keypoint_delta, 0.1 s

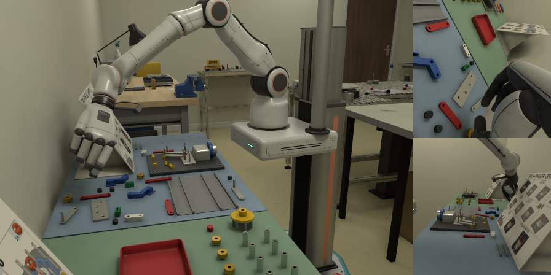R -334 366 928, -40 90 -14, 36 1 -93, 10, tips 24 45 155, 25 89 157, 9 62 105, -14 57 93, -30 55 84. Base. Camera 1264, -1 28 96, 100 2 0

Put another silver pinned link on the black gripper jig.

R482501446493496493494496493t500500500i500500500m500500500r500500500l500501499 B500500500
